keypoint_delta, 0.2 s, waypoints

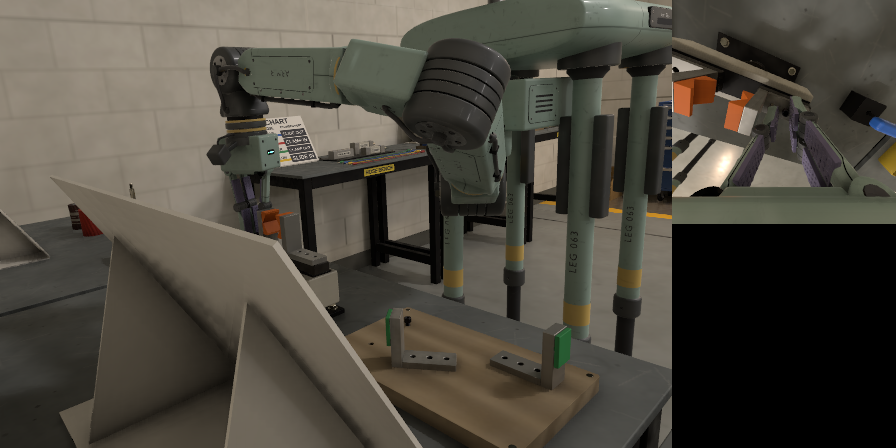R -143 185 768, 0 100 0, -88 0 47, 14. Base. Camera 315, -2 24 97, 100 7 0

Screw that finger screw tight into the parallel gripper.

R500501500503499512496499487 B500500500
